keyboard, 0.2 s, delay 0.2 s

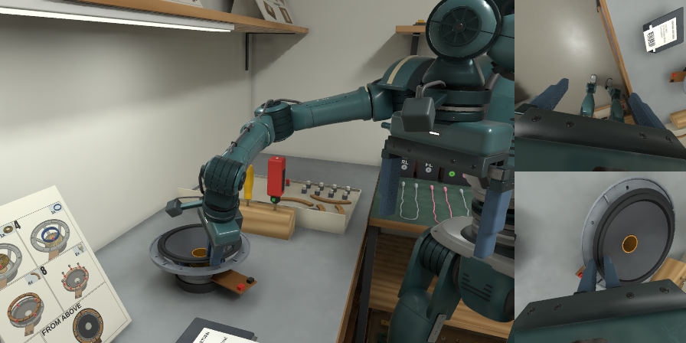R -82 415 729, -14 94 31, -40 -34 85, 15. L 201 188 412, 0 100 0, -55 0 83, 110. Base. Camera 524, 1 30 95, 100 -2 0

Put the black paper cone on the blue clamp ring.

R> f1 s1 x5
